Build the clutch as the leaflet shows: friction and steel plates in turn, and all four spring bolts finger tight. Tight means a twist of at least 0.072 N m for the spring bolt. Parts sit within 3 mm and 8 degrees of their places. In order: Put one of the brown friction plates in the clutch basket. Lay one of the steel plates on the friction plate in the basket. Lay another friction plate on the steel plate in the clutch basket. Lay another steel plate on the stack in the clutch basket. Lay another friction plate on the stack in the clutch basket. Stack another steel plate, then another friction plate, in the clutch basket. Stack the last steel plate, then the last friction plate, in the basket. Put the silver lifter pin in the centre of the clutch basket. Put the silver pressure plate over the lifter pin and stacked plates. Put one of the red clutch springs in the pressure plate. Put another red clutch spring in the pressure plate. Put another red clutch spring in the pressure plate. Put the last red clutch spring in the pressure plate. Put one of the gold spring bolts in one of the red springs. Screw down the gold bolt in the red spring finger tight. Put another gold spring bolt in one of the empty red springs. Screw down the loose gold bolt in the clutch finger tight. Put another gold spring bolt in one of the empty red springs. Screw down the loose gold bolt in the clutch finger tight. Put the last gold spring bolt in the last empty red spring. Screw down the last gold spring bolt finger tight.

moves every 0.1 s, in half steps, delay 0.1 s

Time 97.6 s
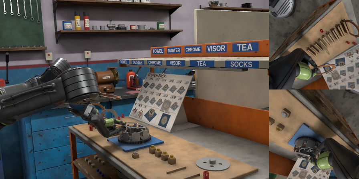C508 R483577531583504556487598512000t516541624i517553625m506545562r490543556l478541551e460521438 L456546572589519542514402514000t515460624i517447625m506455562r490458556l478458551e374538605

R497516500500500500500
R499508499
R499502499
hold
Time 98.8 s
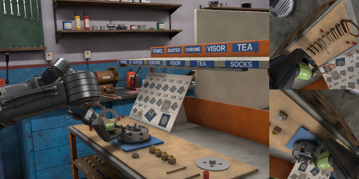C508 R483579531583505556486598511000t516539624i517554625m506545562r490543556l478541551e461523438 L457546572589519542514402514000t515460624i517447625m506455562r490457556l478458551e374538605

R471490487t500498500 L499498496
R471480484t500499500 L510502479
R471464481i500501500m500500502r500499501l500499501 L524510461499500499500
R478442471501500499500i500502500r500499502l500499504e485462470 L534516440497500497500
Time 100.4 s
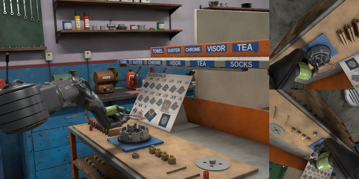C508 R489554488583504556487598512000t515536624i516558625m506543574r490540566l479539559e439524388 L483565531589514543506402520000t515460624i517447625m506455562r490457556l478458551e402546573

L499504499
hold
hold
hold
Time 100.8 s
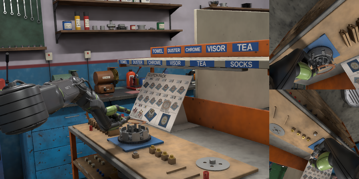C508 R489554488583504556487598512000t515536624i516558625m506543574r490540566l479539559e439524388 L484568530590514542506402519000t515460624i517447625m506455562r490457556l478458551e402548572

hold
R497498503
L497496503
Lt503491497
hold
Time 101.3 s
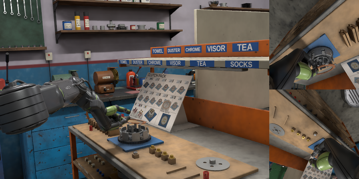C508 R490554488583504556487598512000t515536624i516558625m506543574r490540566l479539559e439524388 L484568530590514542506402520000t515460624i517447625m506455562r490457556l478458551e402548572

hold
L497514500501500499500
L497528500504500499500
L497530500
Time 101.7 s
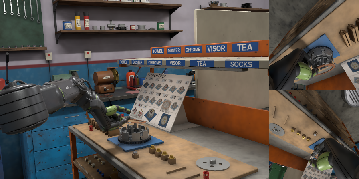C508 R489554488583504556487598512000t515536624i516558625m506543574r490540566l479539559e439524388 L484570530590513542505402519000t516460624i517447625m506455562r490457556l478458551e402548572

L497524500
L497520500
L496516501
L499508501
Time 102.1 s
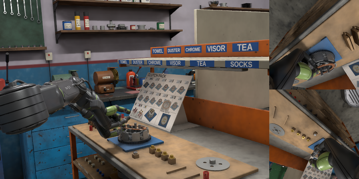C508 R490554488583504556487598512000t515536624i516558625m506543574r490540566l479539559e439524388 L484576530590512543505402518000t516460624i517447625m506455562r490457556l478458551e402552572

L499502501
hold
hold
Rt500497500i500503500 L496494501t501493497i501508497
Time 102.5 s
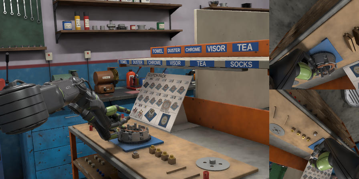C508 R489554488583504556487598512000t515536624i516558625m506543574r490540566l479539559e439524388 L484577530590512543505402518000t516460624i517447625m506455562r490457556l478458551e402552572

L494492500t500498499i500503499
L492490497t500501500i500499500
L486492494t500503500i500497500
L478494488i500497500
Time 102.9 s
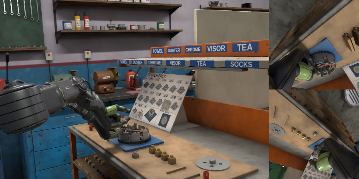C508 R490554488583504556487598512003t515533624i516560625m506543574r490540566l479539559e439524388 L483577530590512543505402518000t516462624i517446625m506455562r490457556l478458551e402552572

L471492487
L469476485
L468456489499498501500i499499500m500500501r500500501l500500501
L459436498493494501500i499498500m500501505r500502504l501502503
